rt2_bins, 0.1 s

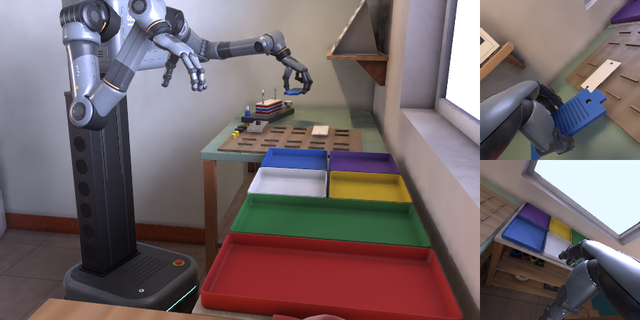R 454 -247 1042, 0 0 -100, 100 0 0, 96, tips 17 -13 122, 29 106 123, 6 107 125, -18 107 121. L 494 478 942, 1 0 -100, -99 -11 -1, 50, tips 17 -13 123, 27 -80 125, 6 -80 125, -14 -42 57. Base. Camera 1195 -1297 1198, -46 85 -28, 88 47 0

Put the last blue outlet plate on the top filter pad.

0 128 128 128 128 128 128 0 128 128 128 128 128 128 128 128 128 128 128 128 111 136 132 129 127 125 159 128 128 128 128 128 128 128 128 128 128 128 128 128 128 128
